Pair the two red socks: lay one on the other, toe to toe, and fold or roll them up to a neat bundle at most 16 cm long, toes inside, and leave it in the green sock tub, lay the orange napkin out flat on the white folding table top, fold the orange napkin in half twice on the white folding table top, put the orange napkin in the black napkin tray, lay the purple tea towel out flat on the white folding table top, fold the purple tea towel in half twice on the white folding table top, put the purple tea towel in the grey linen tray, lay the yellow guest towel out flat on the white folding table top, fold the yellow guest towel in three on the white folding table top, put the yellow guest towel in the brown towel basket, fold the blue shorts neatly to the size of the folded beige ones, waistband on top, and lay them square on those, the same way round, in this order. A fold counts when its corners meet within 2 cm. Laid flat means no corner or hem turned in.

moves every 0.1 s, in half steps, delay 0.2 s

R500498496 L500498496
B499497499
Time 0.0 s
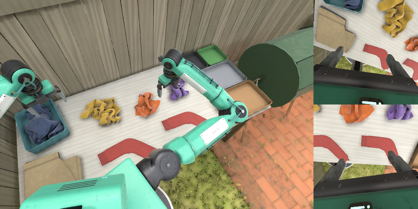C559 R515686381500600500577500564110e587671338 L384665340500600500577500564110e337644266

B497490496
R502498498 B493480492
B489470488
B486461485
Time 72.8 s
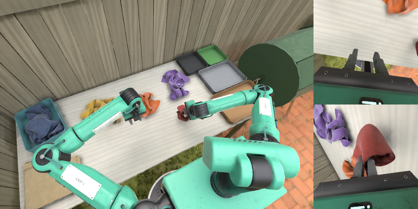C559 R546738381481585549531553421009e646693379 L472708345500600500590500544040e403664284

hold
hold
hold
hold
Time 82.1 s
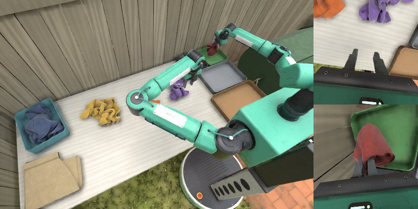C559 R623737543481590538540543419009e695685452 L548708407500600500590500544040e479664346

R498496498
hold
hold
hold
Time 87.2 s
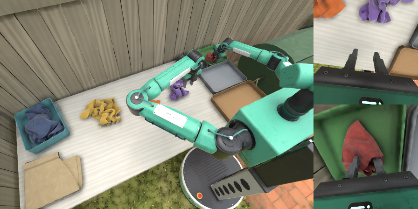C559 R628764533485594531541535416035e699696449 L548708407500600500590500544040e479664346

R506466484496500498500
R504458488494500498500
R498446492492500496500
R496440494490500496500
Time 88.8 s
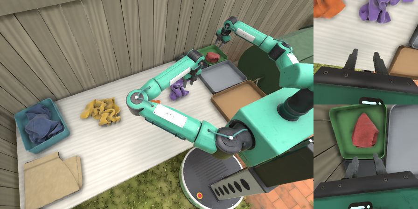C559 R624728527493599512551514415038e694679453 L548708407500600500590500544040e479664346

R515482440498470496500
R520478426498466496500
R518478424498466496500
R516480426498464496500
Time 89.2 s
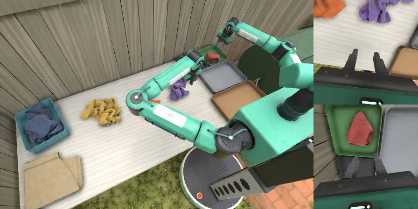C559 R626726519493599511563513423038e699679452 L548708407500600500590500544040e479664346

R514480428496464496500
R516478426496464496500
R516474426498464498500
R516474426498464498500
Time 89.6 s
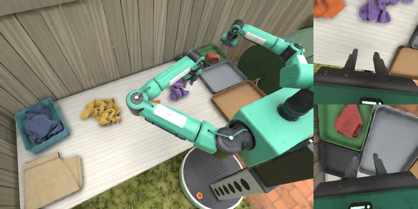C559 R630722504494599508581510442038e710678450 L548708407500600500590500544040e479664346

R516476426498464496500
R516480428496466496500
R516480426496464496500
R516480424498464496500
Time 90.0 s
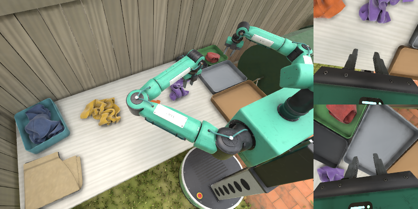C559 R633718489494600506593507465038e719676447 L548708407500600500590500544040e479664346

R516482422498464496500
R516482424498466496500
R516480426496466496500
R518478428496464496500
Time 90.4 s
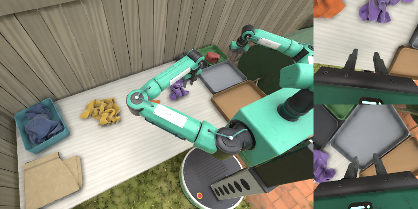C559 R636714474496600503599504490038e725675444 L548708407500600500590500544040e479664346

R518478428498464496503
R516478428498466496500e514486492
R513478432498468496495
R509484458498478496500
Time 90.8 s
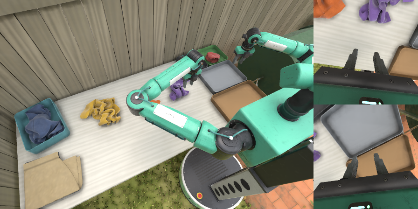C559 R640710459498600501599502516041e730674441 L548708407500600500590500544040e479664346

R504494484
hold
hold
hold
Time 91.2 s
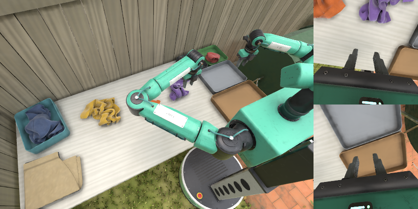C559 R642708452500600500596500528036e732671440 L548708407500600500590500544040e479664346

hold
hold
hold
B499505500
B498515500
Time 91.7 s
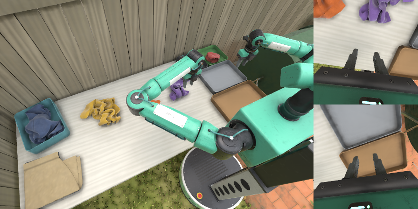C559 R642708452500600500596500528036e732671440 L548708407500600500590500544040e479664346

B497526500
B495536500
B494545500
B493552501
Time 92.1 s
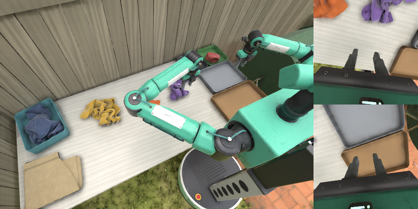C559 R638708449500600500596500528036e727671437 L544707405500600500590500544040e474664343

B492559501
B491563500
B491566500
B491568501
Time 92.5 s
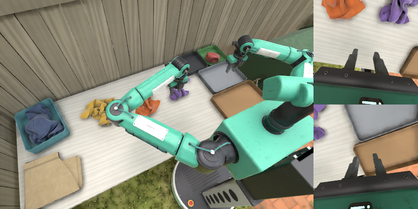C559 R619708437500600500596500528036e708671425 L525708392500600500590500545040e455664330

B491568501
B491564500
B492560501
B493554501
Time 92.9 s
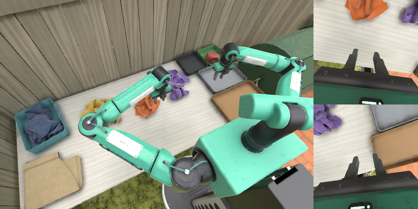C559 R594708420500600500596500528036e685672409 L500708376500600500589500545040e432664314

B494547500
B495538500
B496528500
B497518500
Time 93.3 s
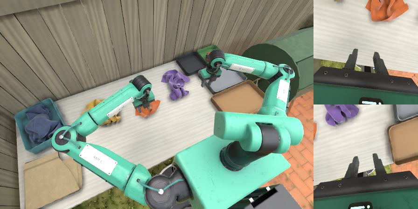C559 R574708407500600500596500528036e665672396 L480708362500600500589499545040e412664301

B499508500
hold
hold
hold
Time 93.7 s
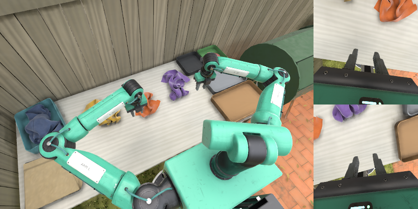C559 R567708402500600500596499529036e658672391 L473708357501600500589499545040e405664296

hold
hold
hold
L504500496500498498500
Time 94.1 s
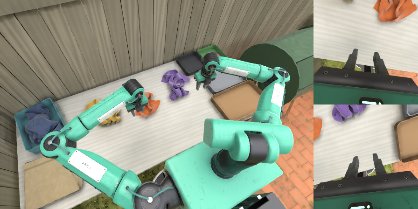C559 R567708402500600500596500528036e658672391 L474708358500600500589500545040e405664296

L510500494498496494500
L518500490496492488500e498500496
Re496502502 L524500489494488482500e498496496
Re496498502 L530500487490482478500e496496494
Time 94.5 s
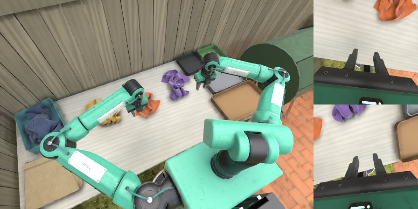C559 R567708402500600500596500528036e658672391 L474708357502600500589498546040e405665296

L538498485489478474500e496494492
Re498502502 L544496481487474470500e494502490
L550486483483470464500e494500488
L554480483479464460500e492496484
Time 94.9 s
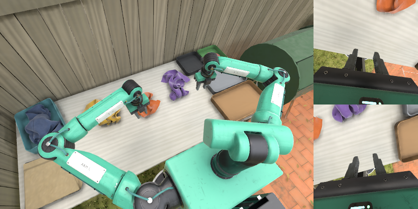C559 R567708402500600500596500528036e657672391 L481708355518598494581488557040e404663294

L558476485475460457500e492500484
L560462493471456453500e494498486
L564452501467452449500e494500488
Re502488500 L564442513463448445500e494504488
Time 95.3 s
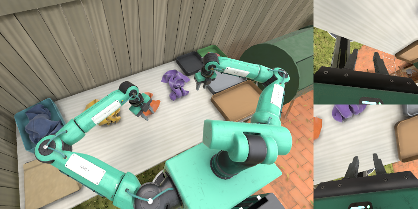C559 R567708402500600500596500528036e657672391 L493704352547588489559479578040e403663291

Re496502502 L561432529463448441500e496506492
L555426547463448439500e498512496
L545418567461444437500e500510500
L530420583457440435500e502514504
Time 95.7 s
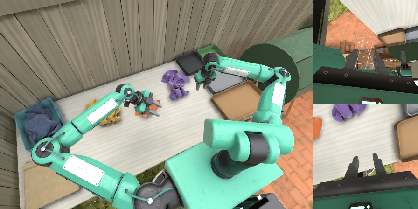C559 R567708402500600500596500529036e658671391 L506693355580560493518487597040e401662288

L506428598453438437500
Re496498502 L482442612447434439500e502516504
L459466619443430441500e500510504
L439490623439428445500e500512504
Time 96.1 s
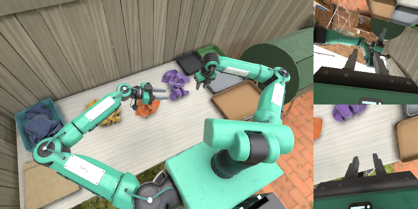C559 R567708402500600500596500528036e658671391 L512676373596520519477520595040e401665289

L424518614435428449500e502516506
L410550606429428450500e502520506
L406580590427430458500
L416608572433436473500e510524520
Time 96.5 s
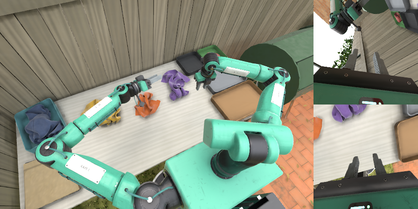C559 R567708402500600500596500528036e658671391 L500674398579502562455570555040e402666290

L445620555444446495500e517534534
L477626540454462517500e527540551
L499620526459476531500e535544559
L498612510457480531500e535542553
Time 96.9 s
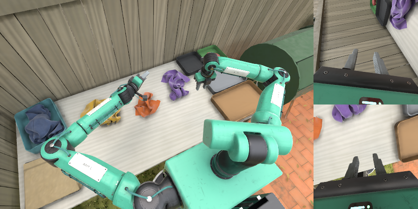C559 R567708402500600500596500528036e658671391 L484694415546525585460592495040e403671293

L480596494450476521500e529526543
L457586473444468507500e519512526
L443574457440460497500e510502514
L439562445442456493500
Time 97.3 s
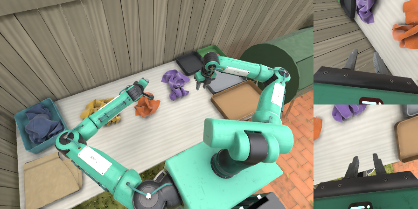C559 R567708403500600500596500528036e658671391 L481718418524559577448575459040e410679303

L447554437444456493500
L455540433448458495500
L463528435452464495500
L469520435456468497500
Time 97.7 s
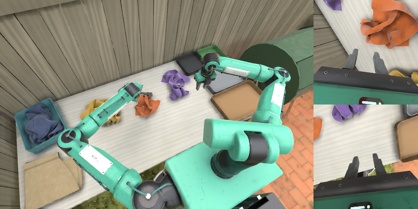C559 R567708402500600500596500528036e658671391 L470733408507586550470550419040e411678305

L477514439460474499500
L483508448466478499500
L487502456472482499500
L489498462476484499500
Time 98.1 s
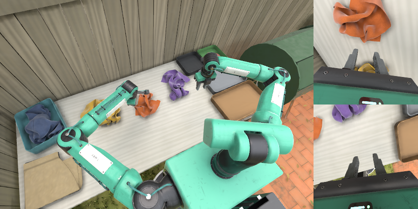C559 R567708402500600500596500528036e658671391 L463738394501598521492521402040e411677305

L491498470482488500500
L494498478488492500500
L496498486
L498498494498500500500
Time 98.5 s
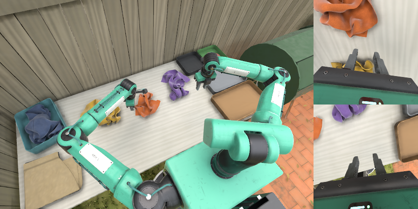C559 R567708402500600500596500528036e658671391 L461739386500600503504503400040e411676306

L500498496
hold
hold
L502530502500500500497
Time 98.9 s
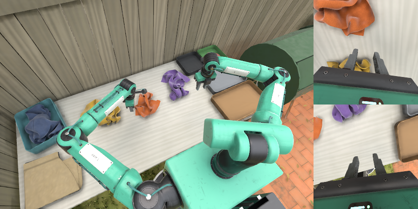C559 R567708402500600500596500528036e658671391 L460739385500600500505500400040e411676306

L506560508500500500494
L508578512
L508578512
L508578512
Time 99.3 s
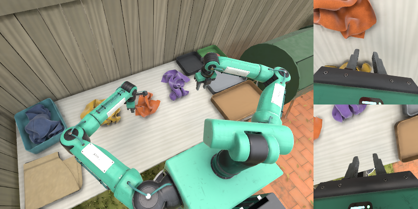C559 R567708402500600500596500528036e658671391 L461747386500600500505500400034e412679307

L506572510
L506552504
L502532500500498502503
L500524498
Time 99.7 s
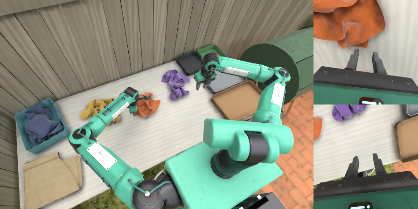C559 R567708402500600500596500528036e658671391 L463763389500600500505500400034e416688310

L500520498502500500494
L506512498
L512504498
L518500498
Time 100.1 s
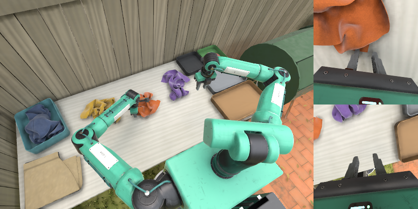C559 R567708402500600500596500529036e658671391 L463769389500600500506500400031e418691311

L516500498
L510502498
L504506498
L500508498
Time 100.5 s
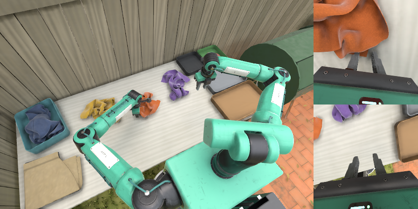C559 R567708402500600500596500528036e658671391 L466769389500600500506500400031e419692312

L500508498
hold
hold
hold
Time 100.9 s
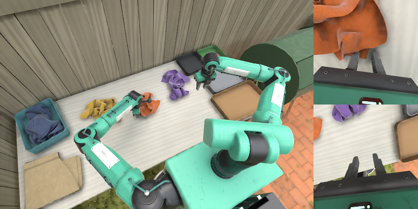C559 R567708402500600500596500528036e658671391 L467771390500600500506500400031e420693312

L498502498498500500496
L498504500498500500492
L500504502
L500504502500500500495e506498508
L498504504
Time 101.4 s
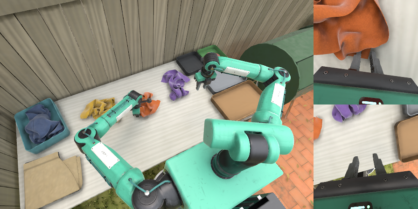C559 R567708402500600500596500528036e658671391 L466771390500600500506500400022e420693312

L498504504500500500494
L498504502
L498504502500500500497
L498502504
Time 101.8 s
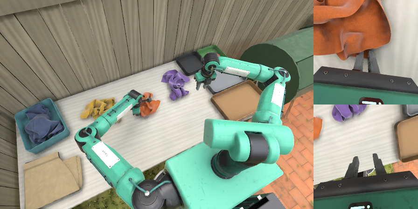C559 R567708402500600500596500528036e658671391 L466771391500600500506500400012e420693313

L498502504498500500497
L498502504
L498502502
L498502500
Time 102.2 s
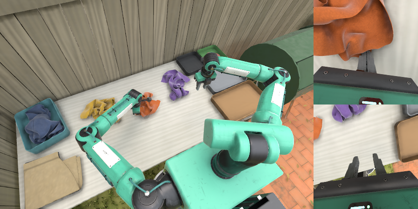C559 R567708402500600500596500528036e658671391 L466771392500600500506500400000e421693314

L498502500
L498502500
hold
hold
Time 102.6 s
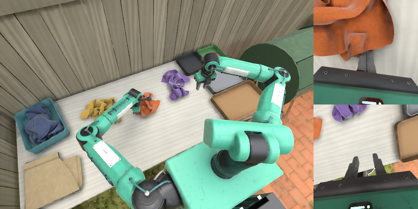C559 R567708402500600500596500528036e658671391 L466771393500600499506499400000e422693314

L496494498
L494486496
L492482496
L492478496
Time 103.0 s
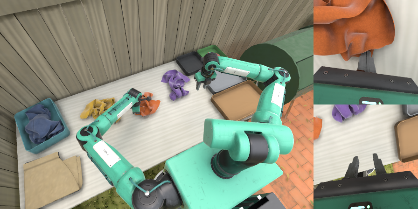C559 R567708402500600500596500528036e658671391 L466770393500600499506499400000e422692314

L488472496
L482468496
L478466496
L478468498
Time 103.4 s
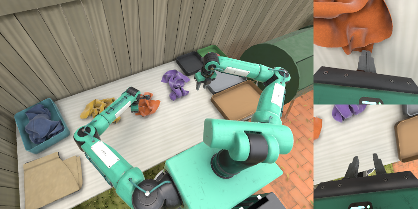C559 R567708402500600500596500528036e658671391 L464765393500600500506500400000e420690313

L486478498
hold
hold
hold
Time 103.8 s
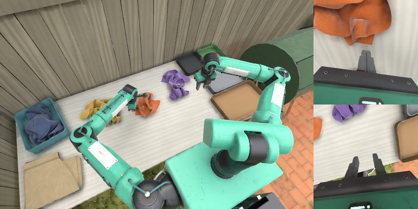C559 R567708402500600500596500528036e658671391 L460760393500600499506499400000e418687312

L502508498502500500512
L504518500502500500523
L506524500500500500500
L506524500500500500512
L504524500e510508508
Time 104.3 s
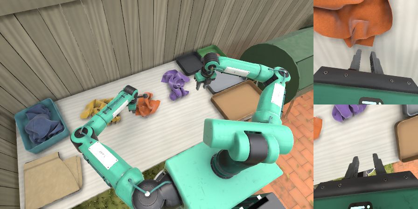C559 R567708402500600500596500528036e658671391 L461763393500600500506500400023e418688312

L504520500
L510514498
L514508498
L516504498
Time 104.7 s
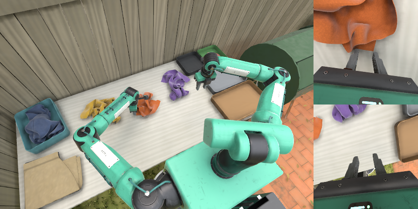C559 R567708402500600500596500529036e658671391 L462768393500600500506500400035e420690313

L514504498
L508506498
L502506498
L500508498
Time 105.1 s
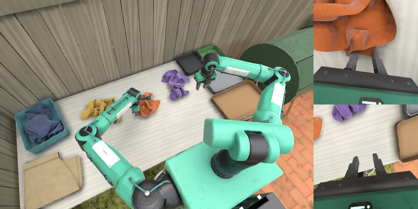C559 R567708402500600500596500528036e658671391 L465769394500600500506500400035e421692314

L500508498
hold
hold
hold
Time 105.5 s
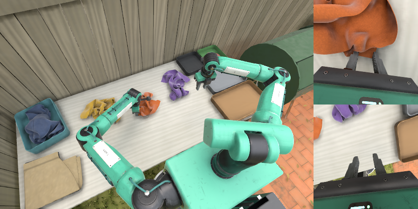C559 R567708402500600500596500528036e658671391 L465771394500600500506500400035e422693314

L498502498500500500496
L498502500500500500490
hold
L500502502500500500497
hold
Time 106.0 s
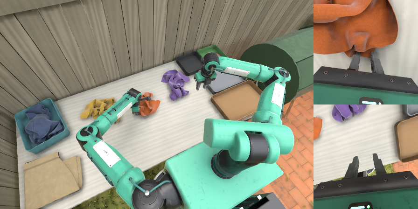C559 R567708402500600500596500528036e658671391 L465771394500600500506500400025e422693314

L500502500500500500496
L500502500
L498502500500500500495
L498502500
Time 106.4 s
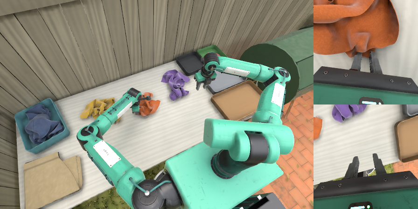C559 R567708402500600500596500528036e658671391 L465771395500600500506500400019e422693315

L500502500500500500496
L500500500
L500500500500500500497
L500502500
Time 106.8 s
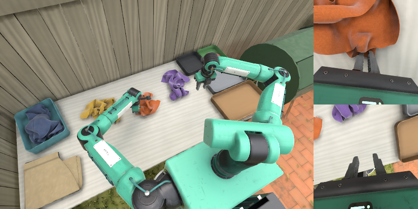C559 R567708402500600500596500528036e658671391 L465771395500600500506500400011e422693315

L498502500500500500497
L498502502
L498502502500500500506
hold
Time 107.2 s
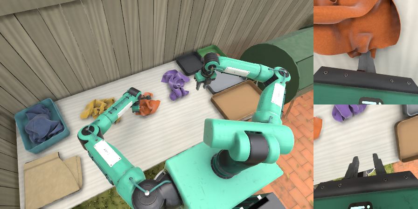C559 R567708402500600500596500528036e658671391 L465771396500600500506500400000e423693315

hold
hold
hold
L500502498
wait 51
L496494498
L494486498
L492482498500500500495
